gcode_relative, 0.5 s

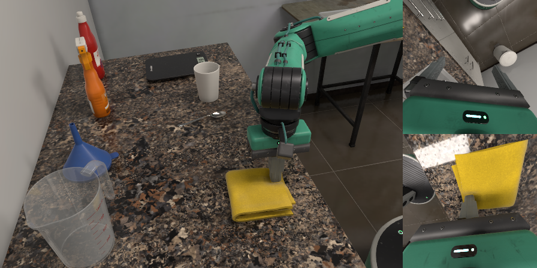R 498 -504 26, 0 0 -100, 66 -75 0, 0. L 565 -109 271, 0 0 -100, 0 100 0, 110. Camera 977 -306 532, -62 -50 -61, -57 81 -8

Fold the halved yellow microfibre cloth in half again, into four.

T1 G91 G1 X0.6 Y1.3 Z23.5 A0.0 B0.0 C0.0 S7.0
T2 G91 G1 X0.3 Y-0.1 Z-0.1
